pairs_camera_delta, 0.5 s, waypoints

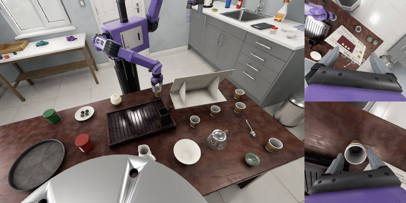R 45 -110 1180, 8 71 70, 68 -55 48, 72. L 262 -528 892, 8 71 70, 76 -49 41, 94. Base. Camera 834, -8 -71 -70

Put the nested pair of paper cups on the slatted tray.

R: position x=+2 y=+11 z=+10 | L: position x=+0 y=+0 z=+0 | base forward=+0 left=+0 turn_left=+0.0
